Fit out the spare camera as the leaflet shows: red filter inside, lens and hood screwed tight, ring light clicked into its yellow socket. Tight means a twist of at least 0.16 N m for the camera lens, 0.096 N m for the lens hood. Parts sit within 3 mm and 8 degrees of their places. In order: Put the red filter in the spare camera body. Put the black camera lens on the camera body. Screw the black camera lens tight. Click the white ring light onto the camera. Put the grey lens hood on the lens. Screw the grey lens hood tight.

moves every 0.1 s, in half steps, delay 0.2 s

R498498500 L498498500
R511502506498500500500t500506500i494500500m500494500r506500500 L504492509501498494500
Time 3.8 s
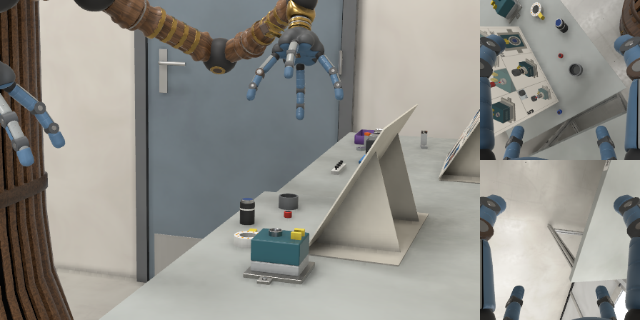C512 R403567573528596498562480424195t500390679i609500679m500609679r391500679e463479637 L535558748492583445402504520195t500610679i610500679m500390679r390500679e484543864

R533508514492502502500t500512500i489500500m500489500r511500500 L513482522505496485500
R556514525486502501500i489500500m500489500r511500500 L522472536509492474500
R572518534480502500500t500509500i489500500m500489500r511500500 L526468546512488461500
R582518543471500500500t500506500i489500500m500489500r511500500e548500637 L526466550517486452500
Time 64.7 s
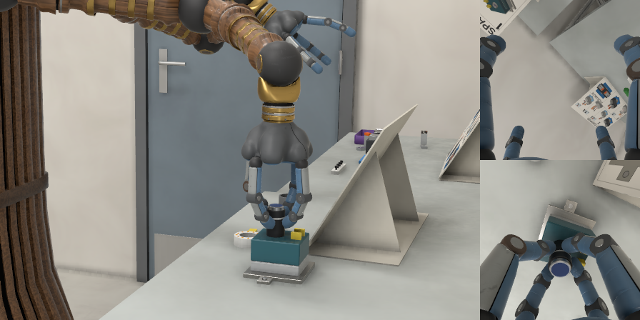C512 R519600610500600500573500432026t500477678i523495678m506523678r477506678e478506703 L554542780576564486438577514195t500610679i610500679m500390679r390500679e473529885

Rt500512494i483507491m491482490r516496491
Rt500502499i497501499m499497499r503498499
Rt500499500i501500500m500501500r499500500
Rt500498500i501500500m500501500r499499500
Rt500498499i502500499m499501499r498499499
Rt500498499i502500499m499502499r498499499
Rt500497500i503501499m499503499r496499500
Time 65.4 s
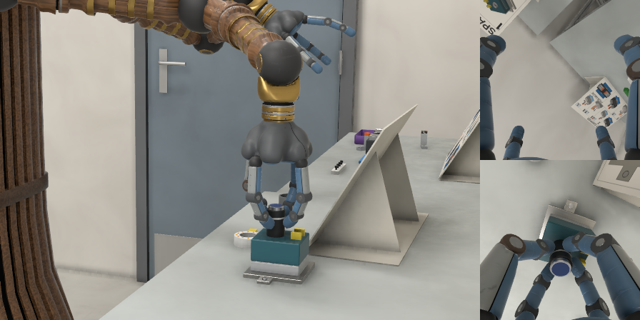C512 R519600610500600500573500431031t500475678i525495679m507526679r475506678e478506703 L554542780576564486438577514195t500610679i610500679m500390679r390500679e473529885

Ri503501500m499503500r497500501
hold
Rt500498501i502502501m497502501r499497501
Ri502503501m496501501r499496501
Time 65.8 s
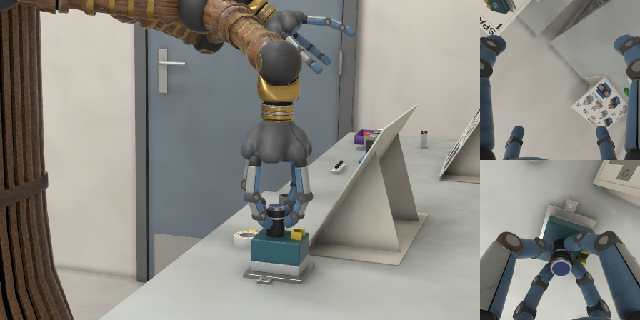C512 R519600610500600500572500431037t500472678i528495678m506529678r472505678e478506703 L554542780576564486438577515195t500610679i610500679m500390679r390500679e473529885

Ri501503500m496501500r499496500
Rt500499500i501503500m497501500r499497500
hold
hold
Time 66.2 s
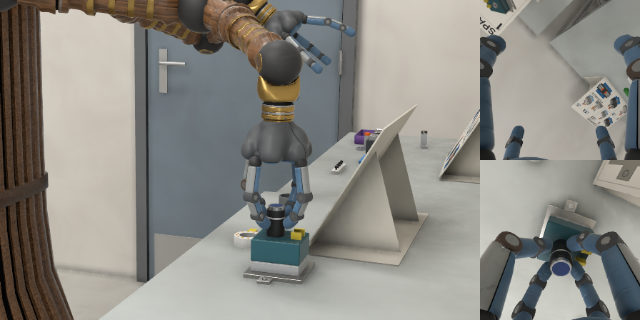C512 R519600610500600500572500431040t500471679i530499678m502530679r471501679e478506703 L554542780576564486438577514195t500610679i610500679m500390679r390500679e473529885

R498478498t500495500i505500500m499504500r495500500
R498456498t500490500i510500500m499510500r490500500
R496434503500502498500t500485500i515500500m499515500r485500500
R492426512499502496500t500487500i513500500m500513500r487500500
R485434538496506491500
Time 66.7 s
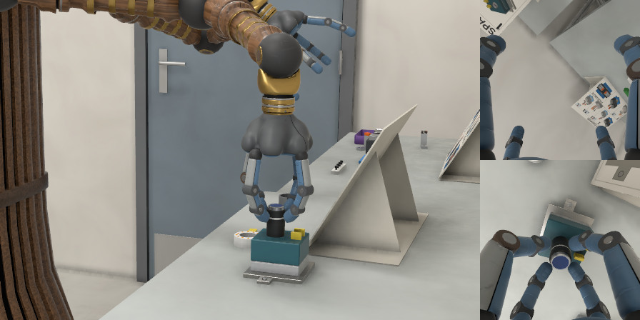C512 R519595610500600500572500431048t500466679i534500678m500533679r467500679e478503704 L554542780576564486438577515195t500610679i610500679m500390679r390500679e473529885

R477454570496512489500t500497500m500504500
R473486589496518491500
R472516593499520494500
R474538591504520501500e474522575
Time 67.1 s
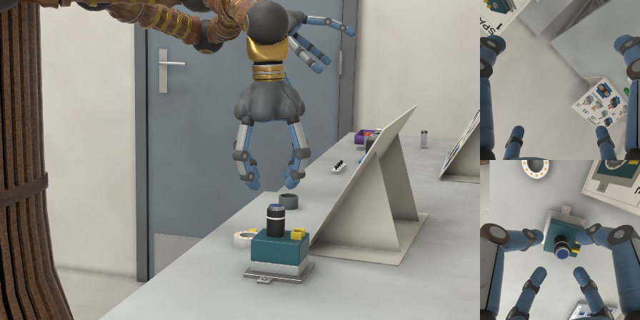C512 R517582619507600497568494427073t500453679i546500678m500546679r454500679e476494717 L554542780576564486438577515195t500610679i610500679m500390679r390500679e473529885

R474548585508520509500
R476548572506516511500
R478542562504512511500
R481534549504508507500
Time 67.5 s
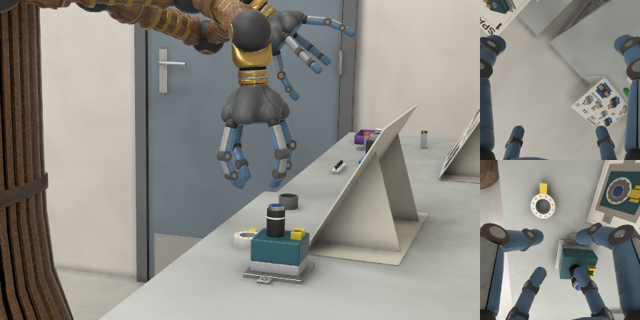C512 R511588640507600498556494417074t500453679i546500678m500547679r454500679e470497736 L554542780576564486438577514195t500610679i610500679m500390679r390500679e474529884

R485524536503504504500
R491510516
R496502503
R498500498
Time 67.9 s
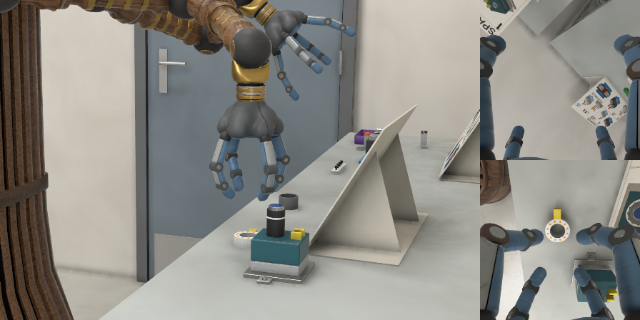C512 R507596651501600499550499414074t500453679i546500678m500547679r454500679e466500744 L554542780576564486438577514195t500610679i610500679m500390679r390500679e474529884

hold
hold
hold
R498520500t500501500i499500500m500498500r502500500
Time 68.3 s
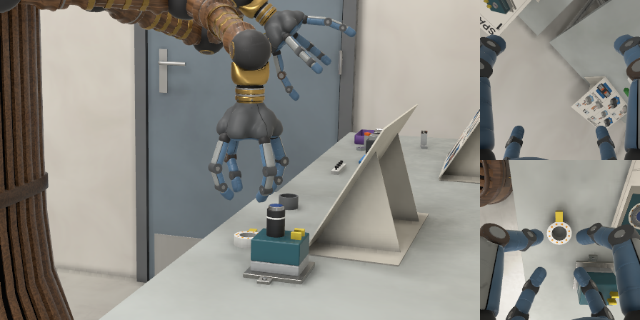C512 R507597652501600500550499414074t500453679i546500678m500547679r454500679e466500744 L554542780576564486438577515195t500610679i610500679m500390679r390500679e474529884

R498546500500498502500t500507498i491500497m500490497r510500497
R496562499t500502500i498500500m500497500r502500500
R498568498t500507498i490500497m500489497r510500497
R498562498t500498501i503500502m500504502r496500502
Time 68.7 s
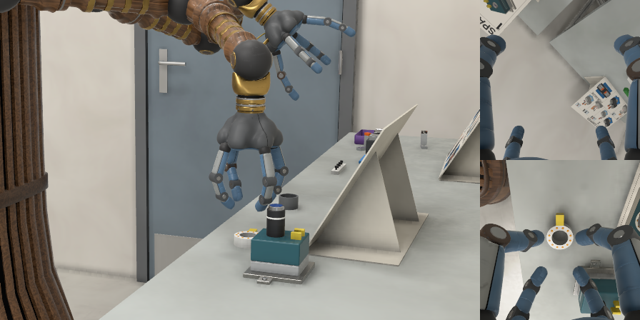C512 R507604652500600500551500414066t500457678i542500677m500542678r458500678e466503743 L554542780576564486438577514195t500610679i610500679m500390679r390500679e474529885

R496548499m500504501
R496538499e498532492
R496532499
R498522500
